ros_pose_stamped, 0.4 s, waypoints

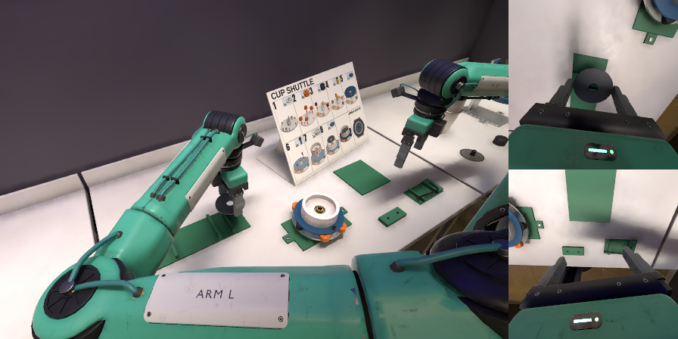R 419 -175 1022, 0 0 -100, 26 -97 0, 110. L 545 304 958, 0 0 -100, -100 -5 0, 75. Base. Camera 80 485 1471, 68 -36 -64, -47 -88 0
right_pose: {position: {x: 0.4191, y: -0.1754, z: 1.0218}, orientation: {x: 0.992, y: 0.129, z: -0.001, w: 0.000}}
right_gripper: {position: 0.1100}
left_pose: {position: {x: 0.5451, y: 0.3039, z: 0.9581}, orientation: {x: 0.723, y: -0.691, z: 0.000, w: 0.001}}
left_gripper: {position: 0.0750}
base: {forward: 0.0000, left: 0.0000, turn_left: 0.000}

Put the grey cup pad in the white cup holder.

right_pose: {position: {x: 0.4192, y: -0.1756, z: 1.0217}, orientation: {x: 0.992, y: 0.129, z: -0.001, w: 0.000}}
left_pose: {position: {x: 0.4728, y: 0.1667, z: 0.9823}, orientation: {x: 0.723, y: -0.691, z: 0.000, w: 0.002}}
left_gripper: {position: 0.0692}
base: {forward: 0.0000, left: -0.0001, turn_left: 0.000}
